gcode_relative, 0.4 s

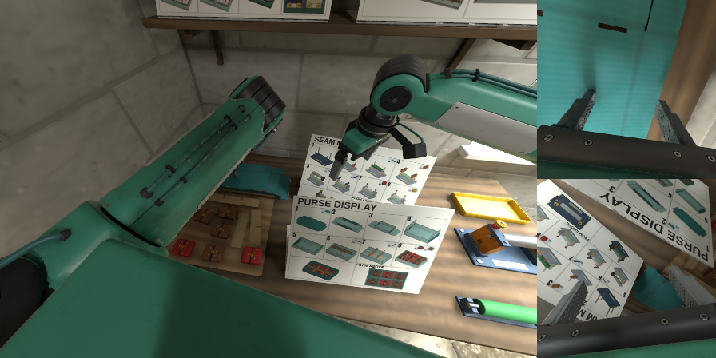R 513 -85 1203, 14 2 -99, -76 65 -9, 110. L 692 358 887, 29 4 -96, 95 13 29, 80. Base. Head 17 49. Camera 129 21 1530, 63 20 -75, 29 -96 0

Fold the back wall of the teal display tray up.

T1 G91 G1 X0.4 Y0.2 Z-0.1
T2 G91 G1 X-2.4 Y0.0 Z2.2 A0.5 B-3.1 C-0.1 S70.7
